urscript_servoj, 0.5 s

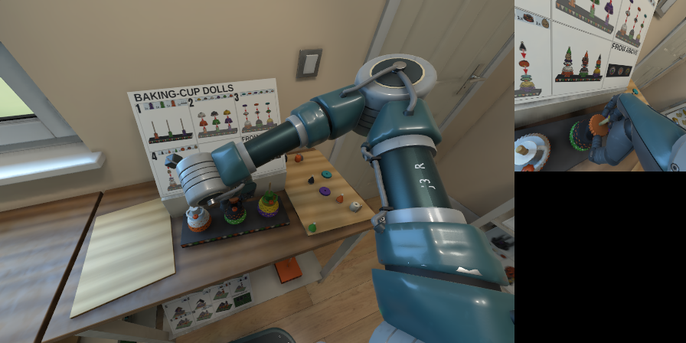R joints 114 24 -109 125 -103 97 -35, 446 -33 883, 7 7 -100, 71 -70 0, 22, tips 16 21 107, 16 72 108, 6 43 68, -10 42 60, -21 40 55. Torso joints 555. Base. Head -14 43. Camera 133 -23 1282, 71 -18 -69, -25 -97 0
servoj([1.9887, 0.4211, -1.9063, 2.1859, -1.8064, 1.6936, -0.6152])
rq_move(197)
set_thumb([0.016, 0.021, 0.107])
set_index([0.016, 0.072, 0.108])
set_middle([0.006, 0.043, 0.068])
set_ring([-0.010, 0.042, 0.060])
set_little([-0.021, 0.040, 0.055])
set_torso([0.555])
set_base([0.000, 0.000, 0.0000])
set_head([-0.2508, 0.7519])

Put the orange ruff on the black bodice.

servoj([1.9668, 0.4164, -1.9240, 2.1878, -1.8351, 1.6854, -0.5989])
rq_move(206)
set_thumb([0.017, 0.024, 0.106])
set_index([0.017, 0.069, 0.108])
set_ring([-0.010, 0.042, 0.059])
set_base([0.000, 0.000, -0.0001])
